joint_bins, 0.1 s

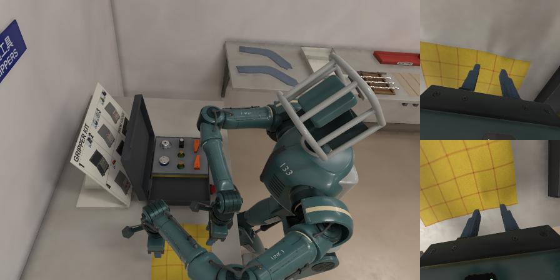R joints 97 -12 -97 94 -93 84 -76, 325 147 69, 17 0 -98, 4 -100 1, 42. L joints 106 39 -115 95 102 -75 54, 488 194 64, 0 0 -100, 3 -100 0, 42. Torso joints 310. Base. Camera 403 620 999, -6 -70 -71, -100 -1 9

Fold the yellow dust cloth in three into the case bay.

124 124 124 122 124 125 128 97 126 125 123 128 127 134 130 98 130 128 128 128
